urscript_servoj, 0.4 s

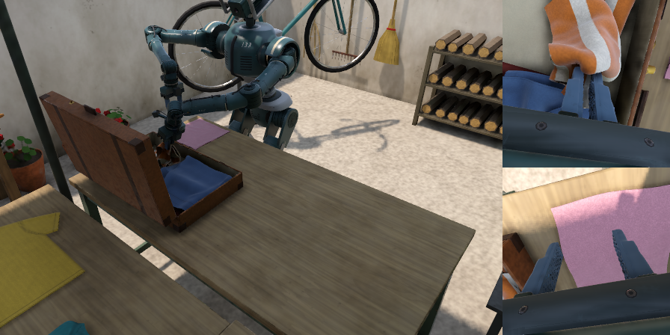R joints 98 57 -109 126 -94 77 -23, 360 -212 133, 1 0 -100, -100 -4 -1, 59. L joints 80 15 -88 58 99 -69 -49, 585 24 112, 1 -39 -92, -100 -4 0, 8. Torso joints 375. Base. Camera 1440 1313 1013, -60 -57 -56, -67 74 -2
servoj([1.7085, 0.9900, -1.9094, 2.1983, -1.6480, 1.3397, -0.4022]) # right
rq_move(117) # right
servoj([1.3945, 0.2667, -1.5384, 1.0063, 1.7360, -1.1979, -0.8592]) # left
rq_move(236) # left
set_torso([0.375])
set_base([0.000, 0.000, 0.0000])

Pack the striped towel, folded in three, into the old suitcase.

servoj([1.3520, 0.2925, -1.5315, 1.0115, 1.7272, -1.1639, -0.8913]) # left
rq_move(244) # left
